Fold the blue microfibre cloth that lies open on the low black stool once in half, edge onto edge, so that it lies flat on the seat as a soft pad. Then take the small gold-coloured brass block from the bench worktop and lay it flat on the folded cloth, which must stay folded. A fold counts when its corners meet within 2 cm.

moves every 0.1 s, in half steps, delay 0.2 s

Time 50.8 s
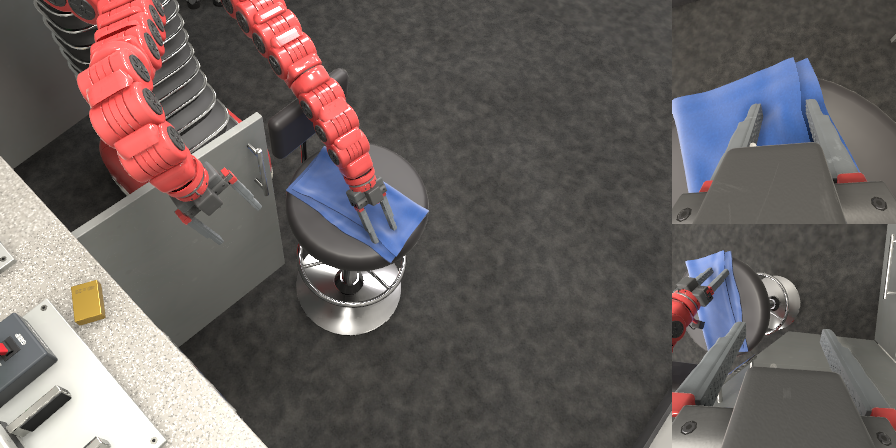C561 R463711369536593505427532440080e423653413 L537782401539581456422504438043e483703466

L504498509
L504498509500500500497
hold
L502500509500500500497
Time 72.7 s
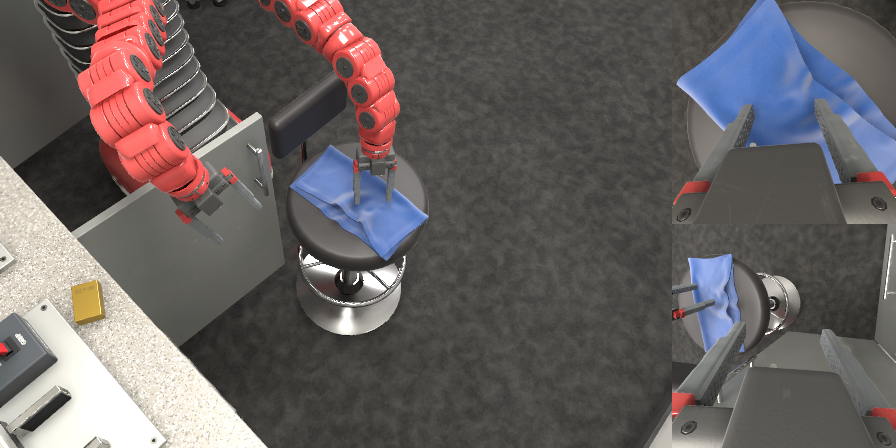C561 R463711369536593505427531440080e423653413 L529772418503595470401498486064e497684472

L507504450483462493494
L508506449479464490500
L510510449478466490495
L511514449476468487500
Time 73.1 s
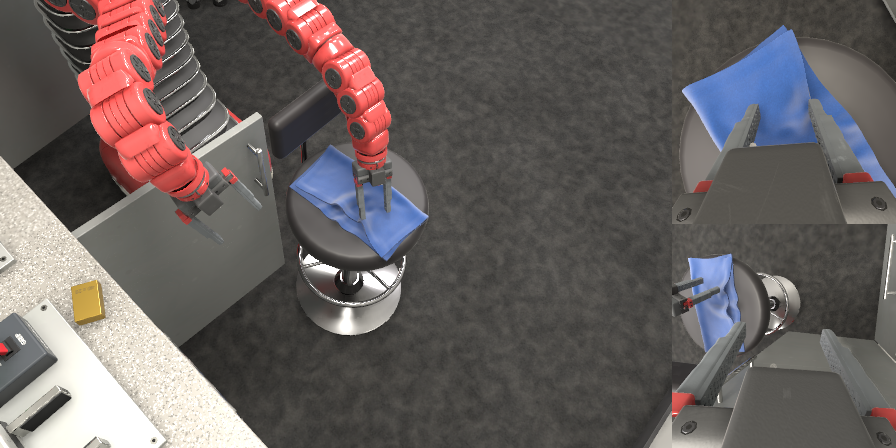C561 R463711369536593505427531440080e423653413 L531774409513592463406500465051e492687469

L511518449476470485500
L510518459478474486500
L505514471482480488500
L501506484487488494500
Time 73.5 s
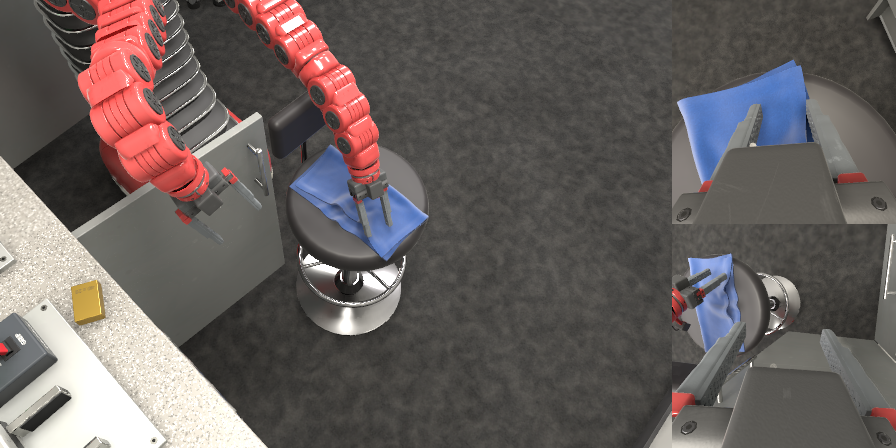C561 R463711369536593505427531440080e423653413 L533777400527585456415500448046e486695466

L499500494493494497497
L500496500496498497500
hold
hold
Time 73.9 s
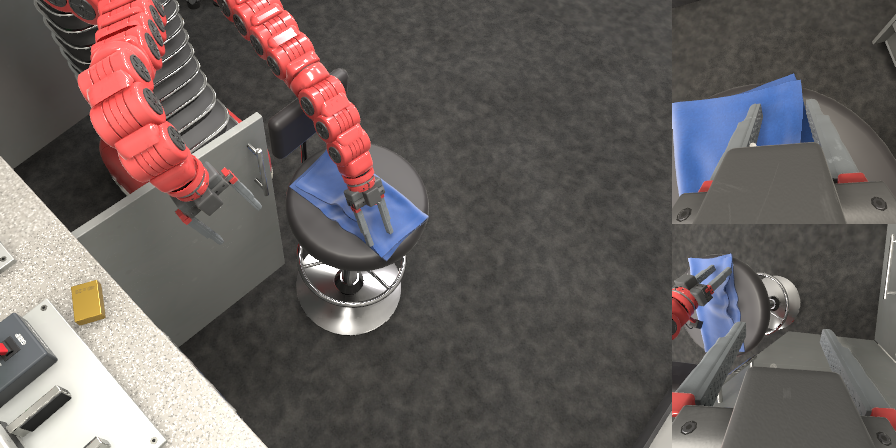C561 R463711369536593505427531440080e423653413 L534778397533581452419499442045e482702466

L497496504
hold
hold
hold
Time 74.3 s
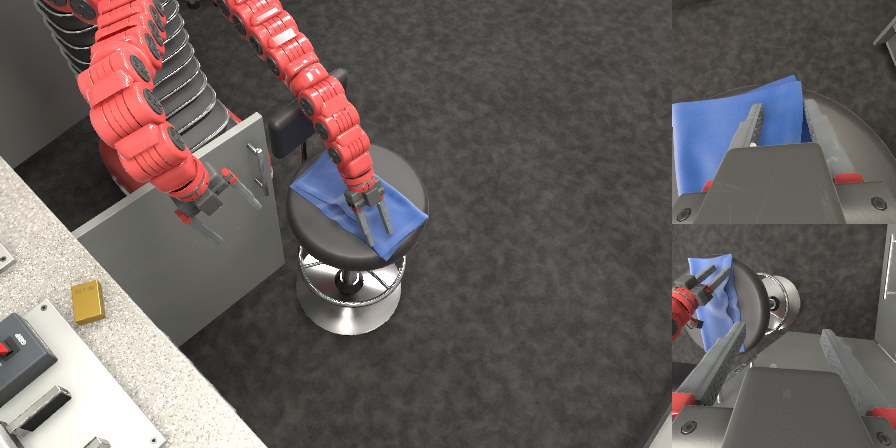C561 R463711369536593505427531440080e423653413 L534779397534581452419499442043e482703466

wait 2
L497496506e499512506
L497494507e495514505
Le495512505
hold
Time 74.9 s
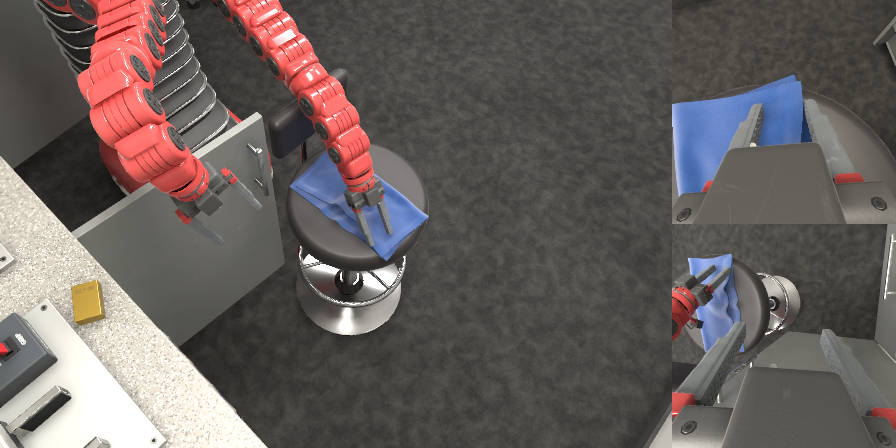C561 R463711369536593505427531440080e423653413 L534778397534581452419499442043e481703466

hold
hold
L500500502498500500500
L500504502496500497500
L500508500494500497500
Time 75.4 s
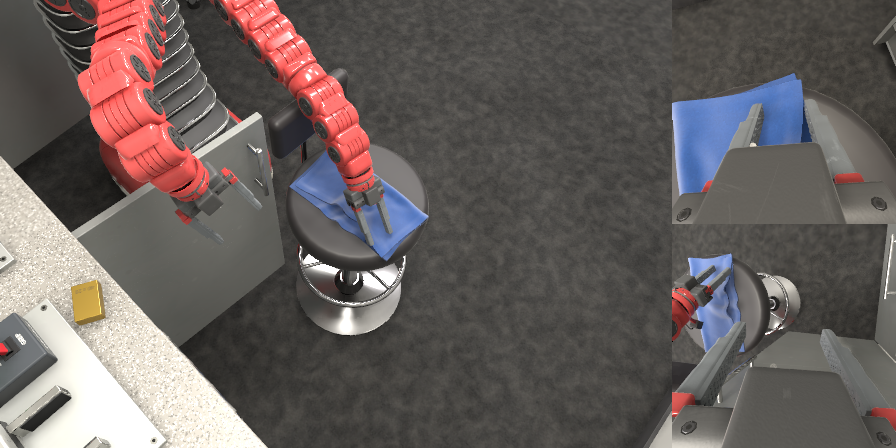C561 R463711369536593505427531440080e423653413 L534778397534581452419499442043e480705467

L496514497493500495500
L498512498493500497500e500528510
L498510500494500497500e500528510
L502502502496500497500e502518509
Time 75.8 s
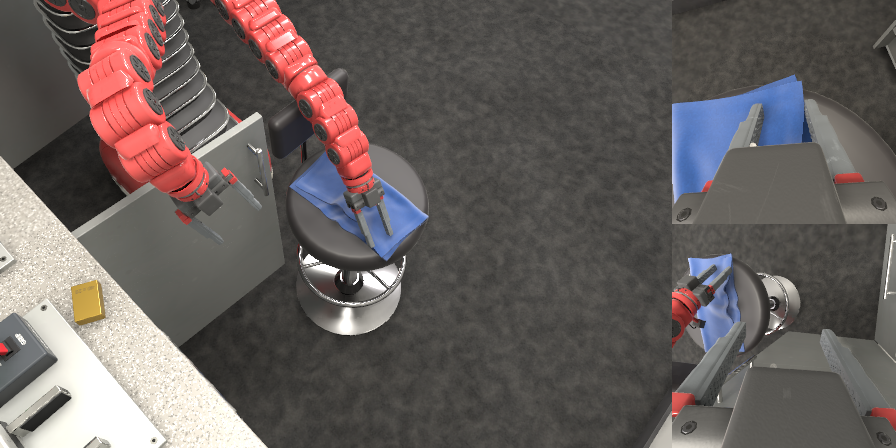C561 R463711369536593505427531440080e423653413 L534780396535579450419499442043e481706467

L500498502498500498497e504504503
L499498504e506500503
L501498506e507500503
L502500509e509498504
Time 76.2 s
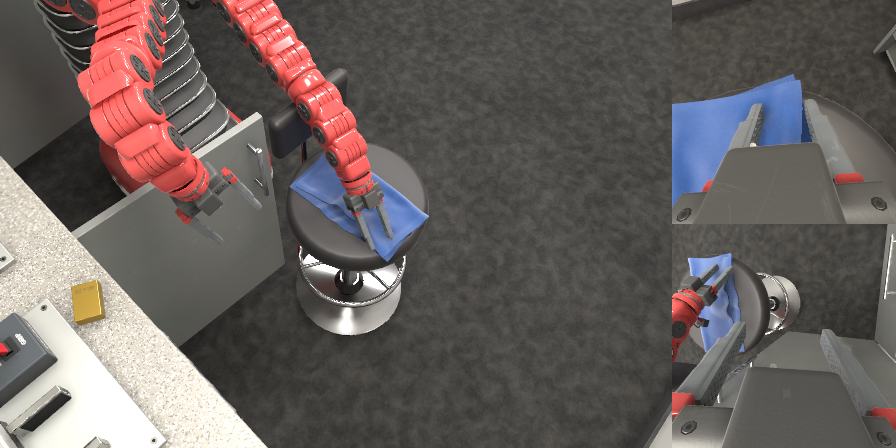C561 R463711369536593505427531440080e423653413 L534781396537577448419500442043e480711468

L502500509498500502497e510494502
L502502509e510492500
L502502509500500502497e508492499
L502502511e508494499
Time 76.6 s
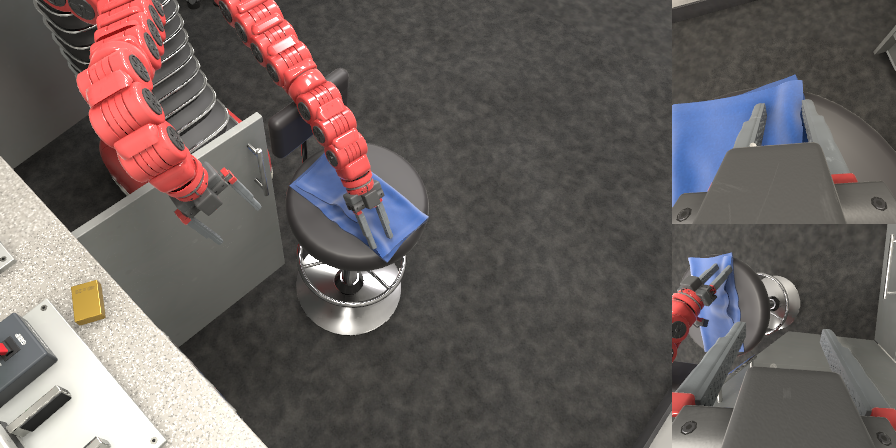C561 R463711369536593505427532440080e423653413 L535781396537577448418500442037e481711469

L504502511502500500497
R500498500 L504502509
L502500509500500500497
hold
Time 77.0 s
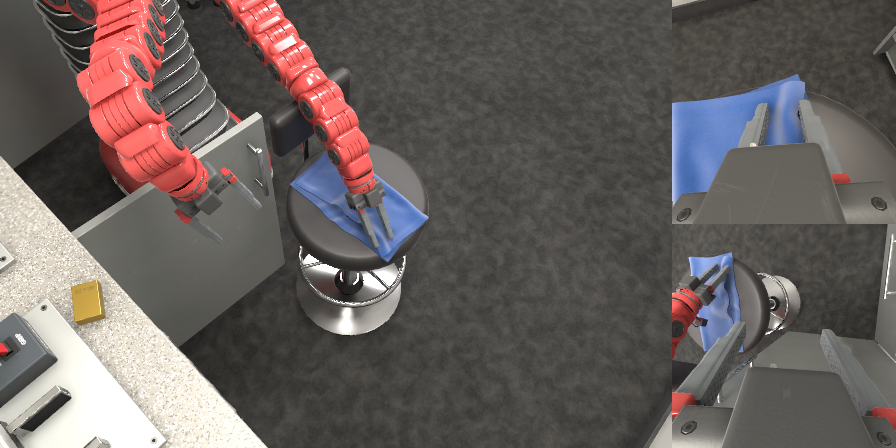C561 R463711370536593505427531440080e423653413 L536781397536577447418499442031e482711470

L497496506500500500497
hold
L497502506500500500497
R499496504 Le502502500
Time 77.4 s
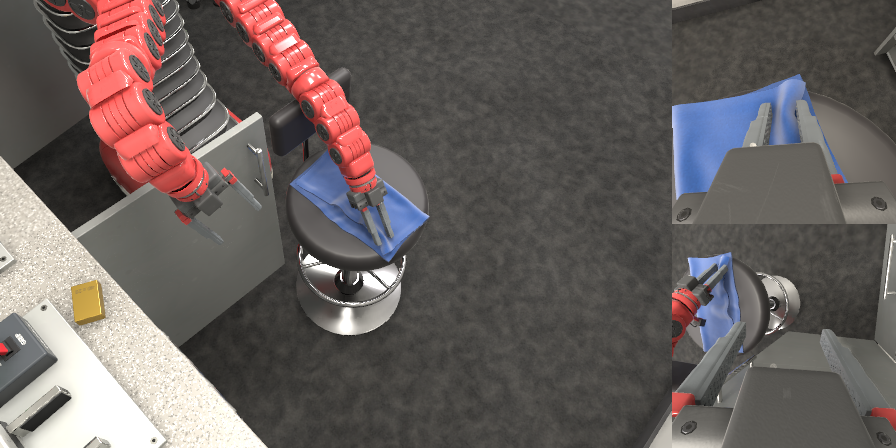C561 R463711369536593505427532440080e423653413 L537781397537577447418499442025e482711470

L497496504500500500497e504500501
Le508492499
L497502506500500502497
L497500506
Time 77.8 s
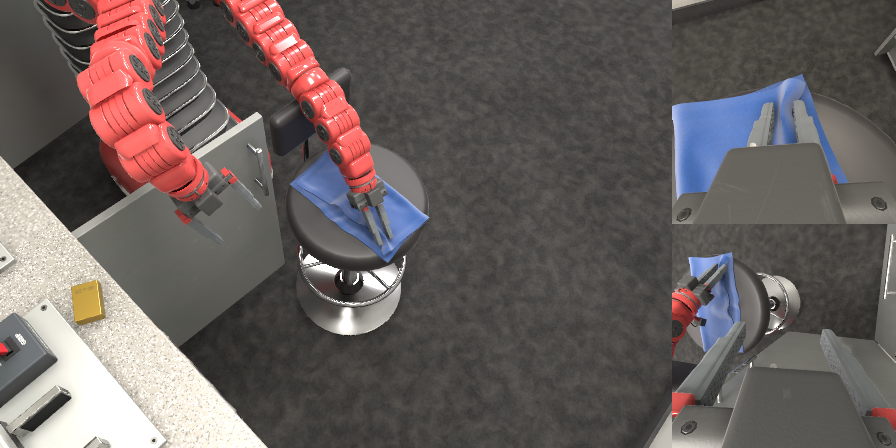C561 R463711369536593505427532440080e423653413 L537781397537577447418499442019e482711470

L497502506500500500497
Le501488492
L497508506502500500497e503486493
L500496502500500500500e504494499
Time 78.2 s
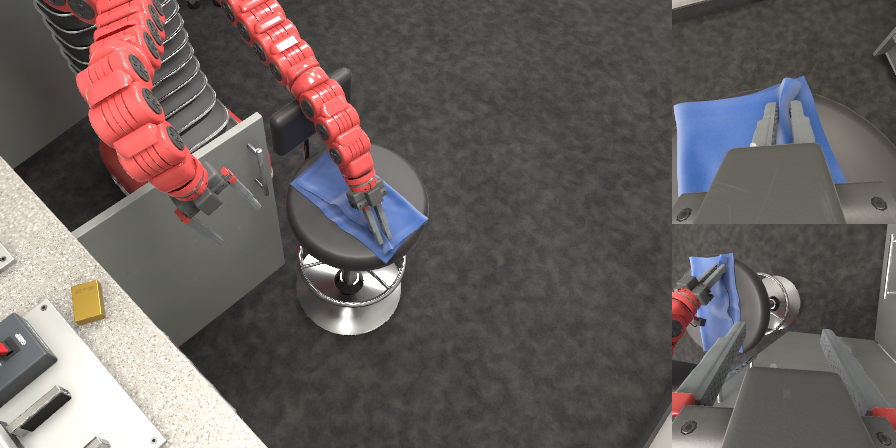C561 R463711369536593505427532440080e423653413 L537780397537576447418499442013e482712471

L500490502500500500497e504498503
L499494504e504496501
L499500504500500500497e503492496
Le503492496
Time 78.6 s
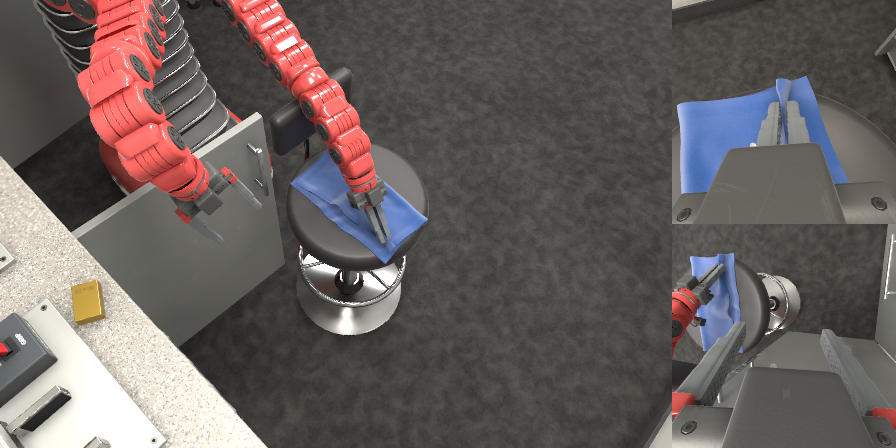C561 R463711370536593505427531440080e423653413 L537780397537576447418499442006e482712471

hold
hold
L500492502500500502500
L502484502502500502507
L508476501
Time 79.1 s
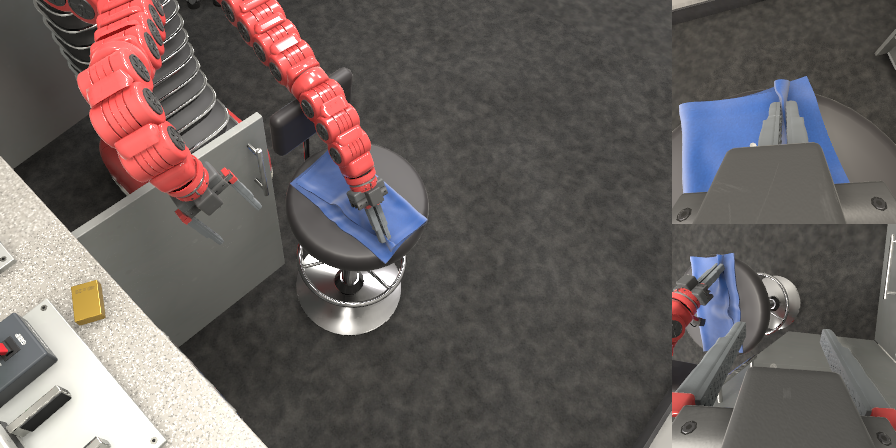C561 R463711369536593505427531440080e423653413 L537780397537576447418500442004e482712471

L508472499
L508476499
L508482499498500500500
L506488501
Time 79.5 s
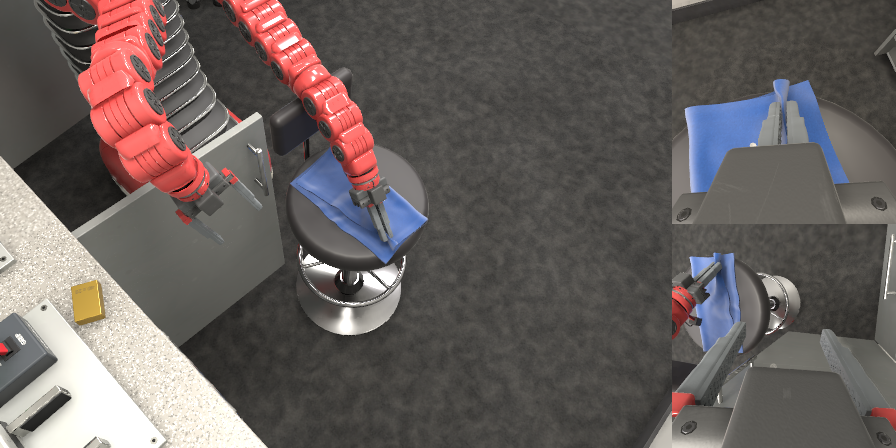C561 R463711369536593505427531440080e423653413 L538778397536577448418499442005e483711471

hold
hold
hold
L500498502
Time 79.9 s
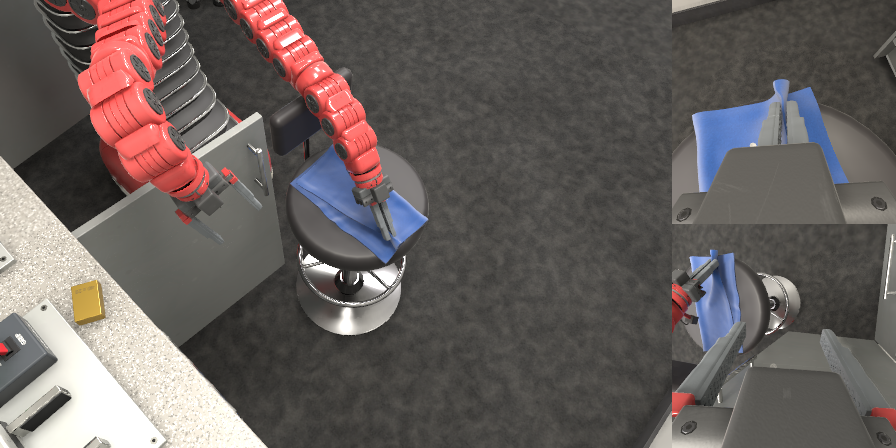C561 R463711369536593505427531440080e423653413 L539775396536577447418499442005e484708470

hold
hold
hold
hold
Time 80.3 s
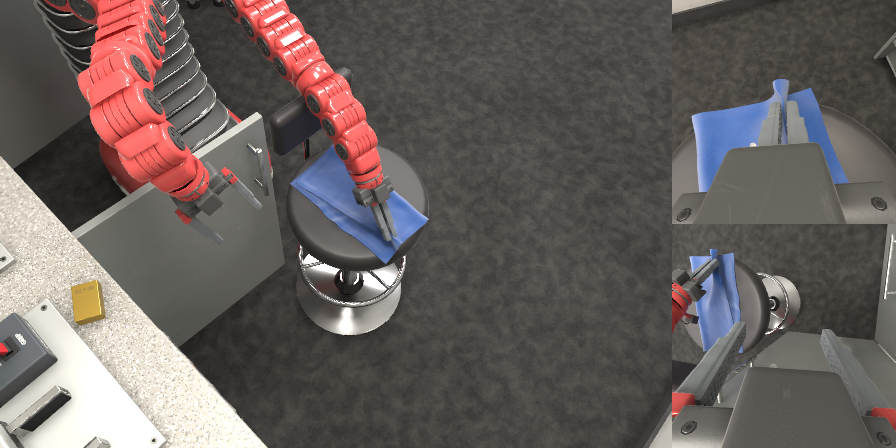C561 R463711369536593505427531440080e423653413 L540776396537577447419499442005e485706469

hold
L493498505
hold
hold
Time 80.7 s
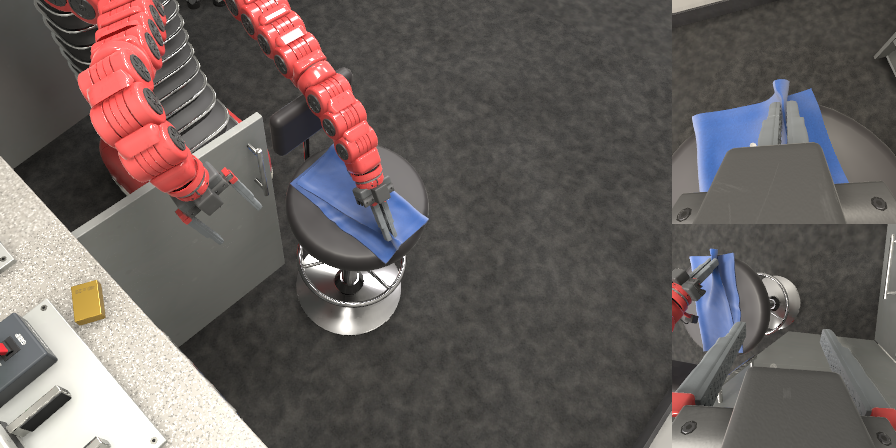C561 R463711369536593505427531440080e423653413 L540776396537577447419499442005e485705469

hold
hold
L497494504500500500535
L495492503502500502540
L495486503504500503540e511474494
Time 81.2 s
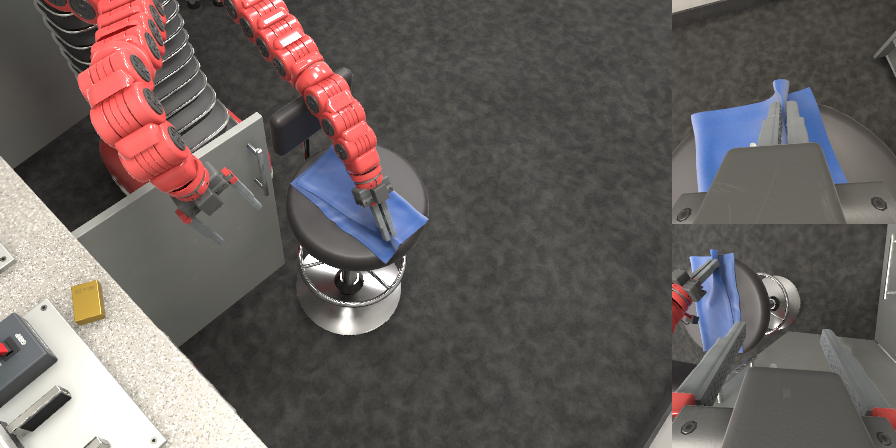C561 R463711369536593505427531440080e423653413 L539776396536577447418499442005e484708470

L495480505506500503540e511470494
L494468509507500505540e507478497
L492460511509500508535e510460488
L491452517514500511500e512440488
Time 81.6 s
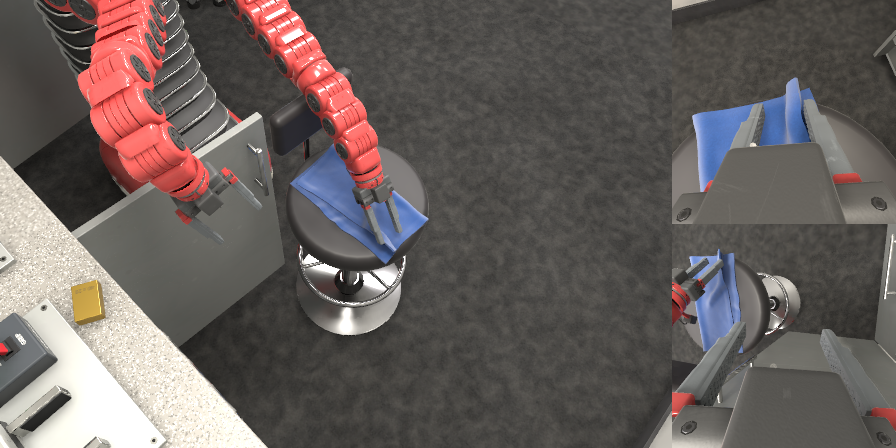C561 R463711369536593505427531440080e423653413 L539774396536578449419499442045e485705469

L486444522518500513500e519428485
L486444530520500514500e521424484
L483452536520500514500e519426485
L485470528516502511500e514436490
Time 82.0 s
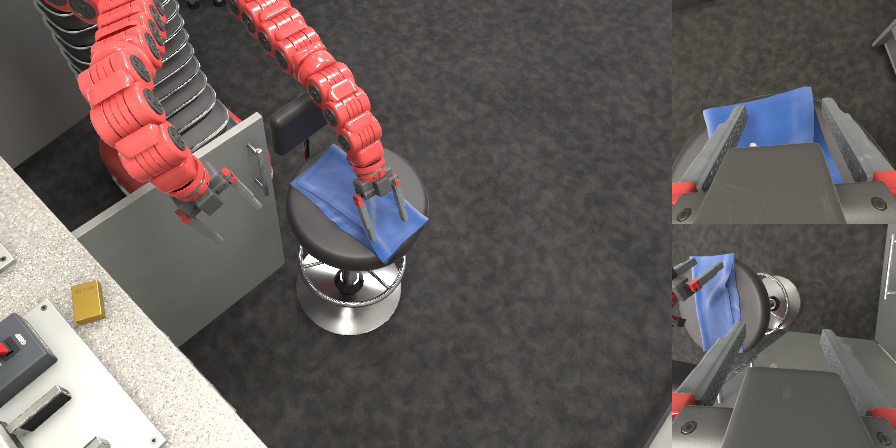C561 R463711369536593505427531440080e423653413 L538767398531583455419499442080e486700468

Le512450490
hold
hold
hold
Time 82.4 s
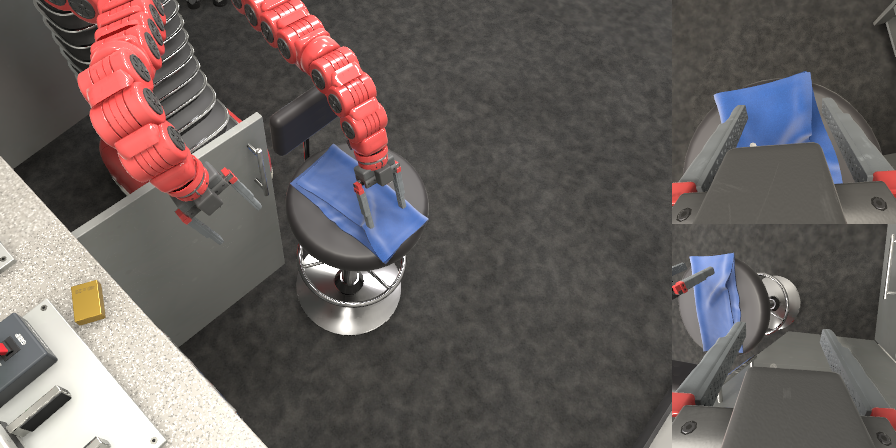C561 R463711369536593505427531440080e423653413 L536761402526589463418499442080e488693467

R494492489492502501500 L506496521502496502500
R491484472484502501500 L515494539504494503500
R481470448473506503500 L532492569505492505500
R474456434467508504497 L541490585507490507500
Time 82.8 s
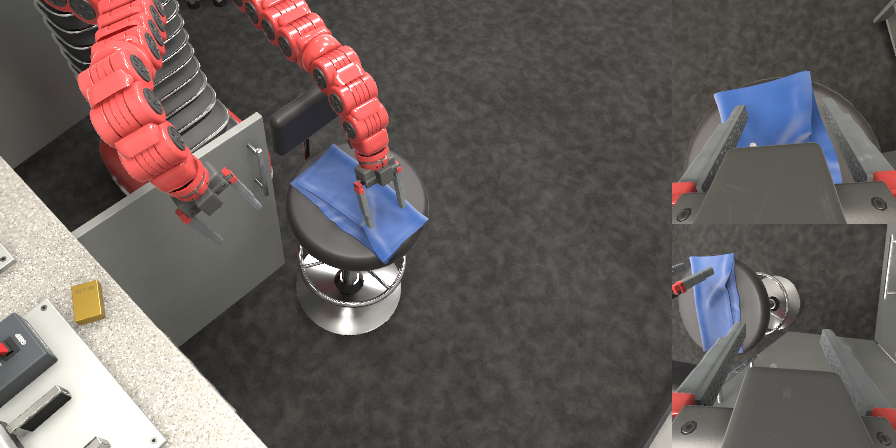C561 R463711369536593504426531440080e423653413 L536761403525590464419499442080e489691467

R460438421460512505500 L549490599510488510500
R450428419460514505495 L550488601510488510500
R435422421463516503500 L552486603511486508500
R425420423465520502500 L548490603510486510500
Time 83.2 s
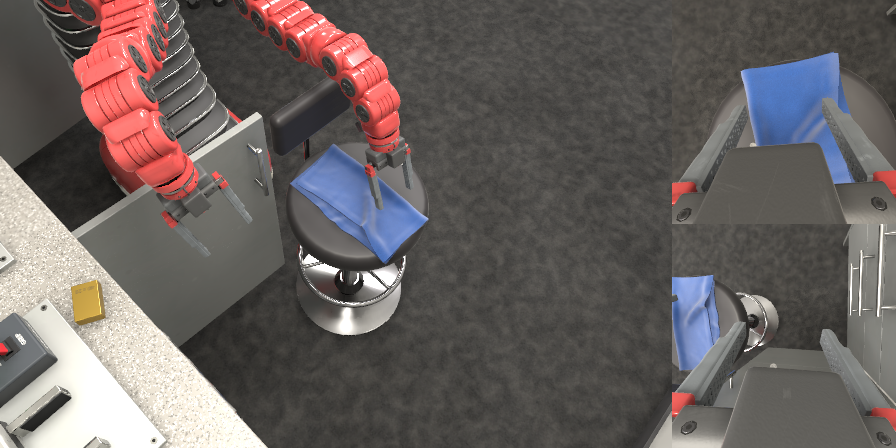C561 R459704358534593485423518438080e422654414 L542760416523592468422498437080e492698475

R410424428469522500500 L550488601511486508500
R399430432476526500497 L550490603512488510500
R389446439482528499500 L550490603512488510500
R383460442486528499500 L548488603512488510500
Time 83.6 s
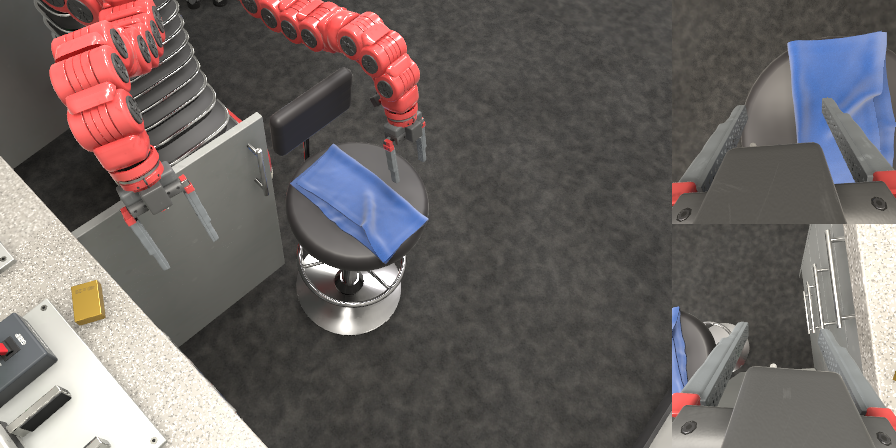C561 R446691344530588462417504445075e418653413 L551758434521595476428498431080e499697483

R378478445490528500500 L550484603511486508500
R379494449494528501500 L547484598511488508500
R409518465496522499500 L539488585509490508500
R444538482498514500500 L530492567507492507500
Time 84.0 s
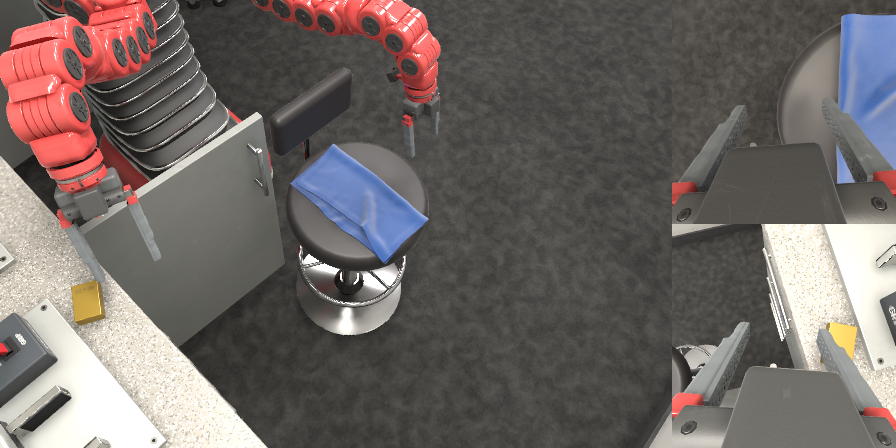C561 R427684333523584450409500459072e409652409 L560756452517597484433499426080e507692490

R476546496e486546497 L515494537
R492538501e491542496 L505496517
R498524500
hold
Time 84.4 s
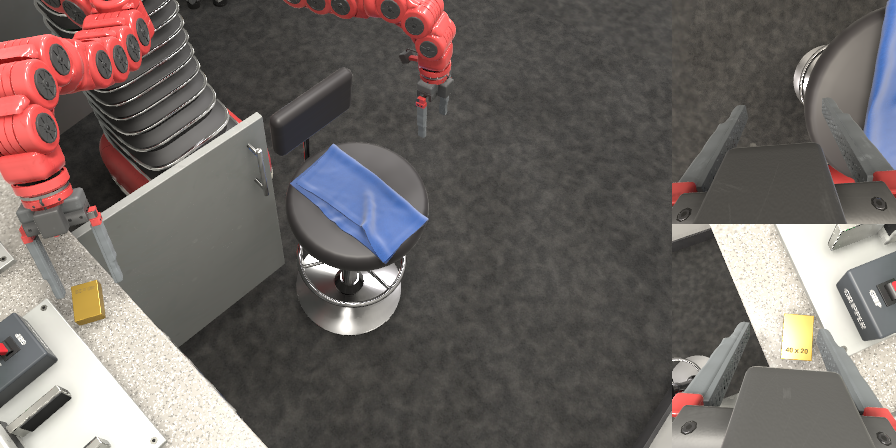C561 R414689328518583447405500469072e403655408 L567755464514598489437500422080e513686495

hold
R499496504
hold
hold
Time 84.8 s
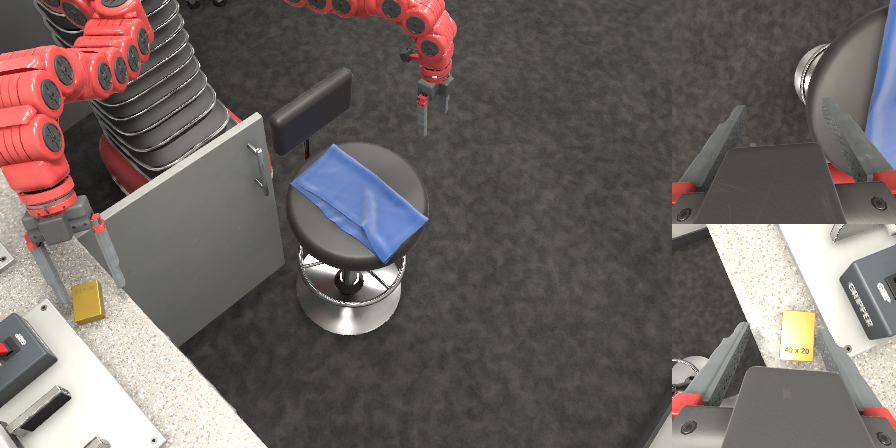C561 R414692328517583447405500469072e402659408 L567755464514598489437500422080e513686495

hold
L500498500
L502498498
hold
hold
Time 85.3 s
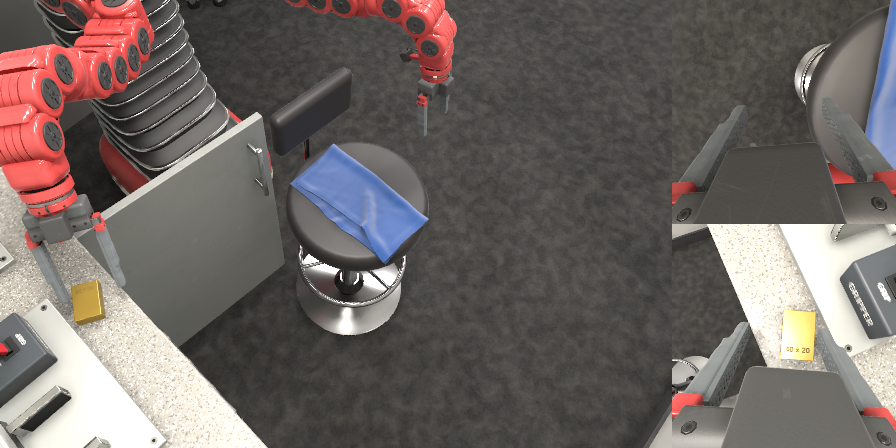C561 R414692328517583447405500469072e402659408 L567755464514598489437500422080e513685495

hold
hold
L498496500
R498498500500500500481
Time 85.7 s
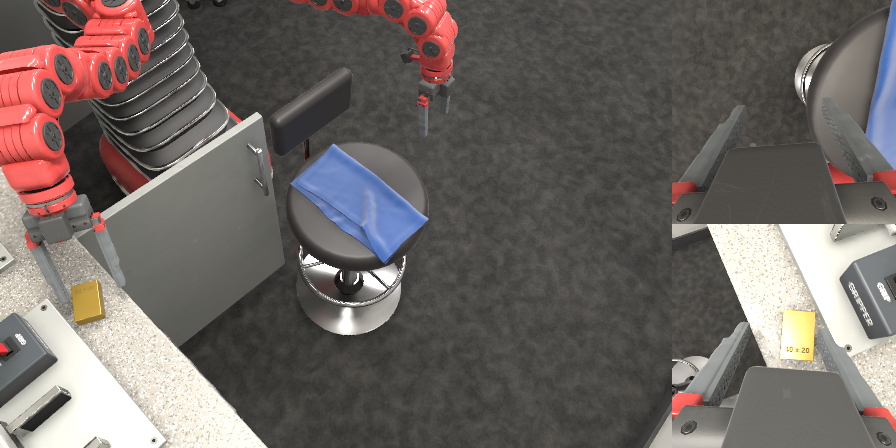C561 R414692328517583447405500469072e402659408 L567755464514598489437500422080e513684495

R495500493502500500500
R492504488506500501500
R489508482508498501500
R489512482507498503500
R492522488
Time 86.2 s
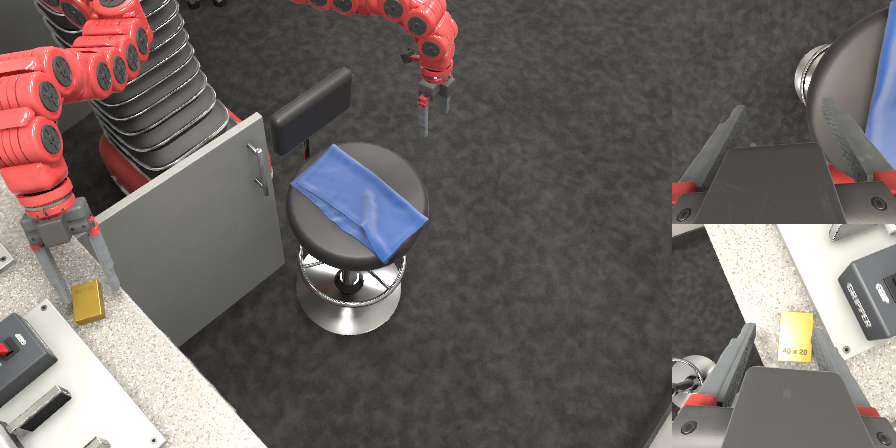C561 R413693327517584448405500469053e402658406 L567755464514598489437500422080e513684494

R495526495
R498524500
R498518500
hold
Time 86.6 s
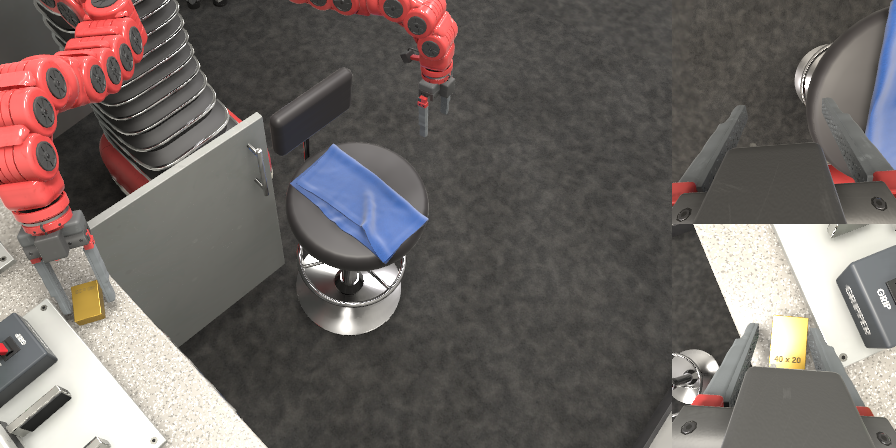C561 R412696324516586451405500468053e402657403 L567755464514598489437500422080e513684495

hold
hold
R499498504500500500460
R499498504500500500460
R500498502500500500460
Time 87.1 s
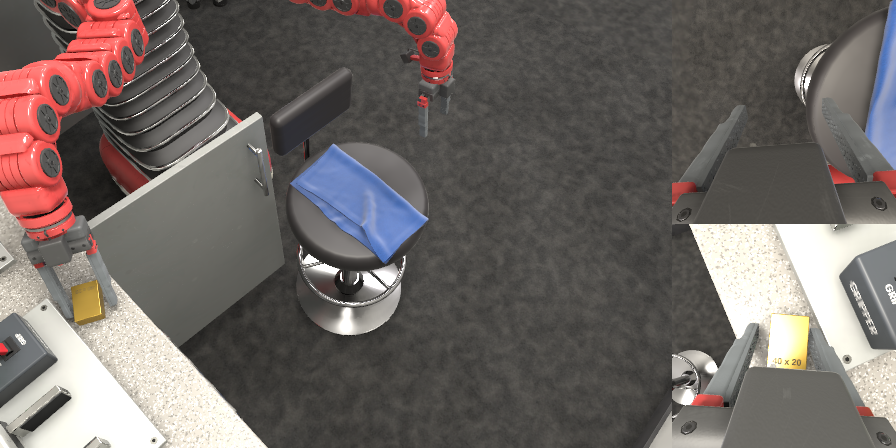C561 R412699324516586451405500468053e401659403 L567755464514598489437500422080e513684494

R502498502500498500460
R500498502500500500490
R500498502500500500490
R500492502500500500490
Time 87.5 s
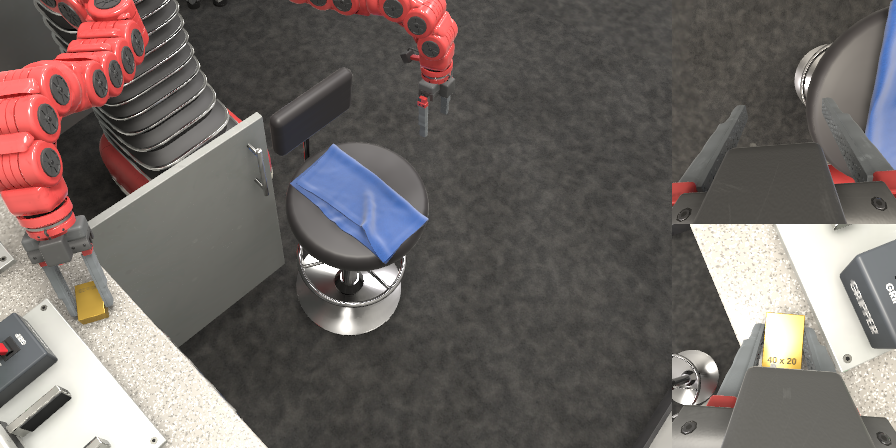C561 R412699324516586451405499468040e401659403 L567755464514598489437500422080e513684495

R500478502
R500458502
R498434502
R498424502
R498426502
